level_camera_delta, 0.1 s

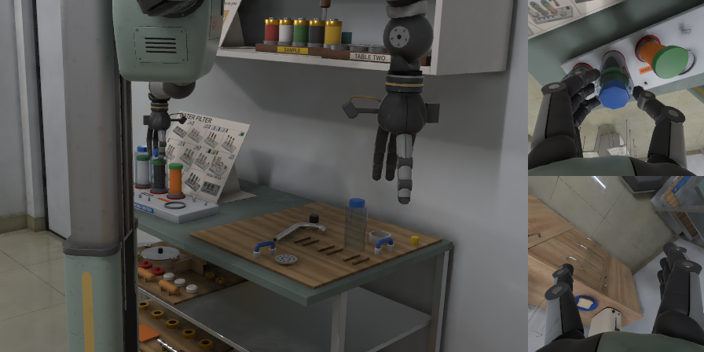R 224 251 1021, 0 100 0, 4 0 100, 126, tips 0 -75 145, 23 74 147, 0 74 147, -23 74 147. L -348 448 2146, -2 100 -4, 37 -3 -93, 53, tips 0 33 144, 23 -31 146, 0 -37 147, -23 -29 146. Base. Camera 614, 1 23 97, 100 -2 0

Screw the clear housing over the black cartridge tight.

R500500500500500500500i500500500m500500500r500500500 L500500502500555499485t500479495i500511498m500517497r500508499 B500500500
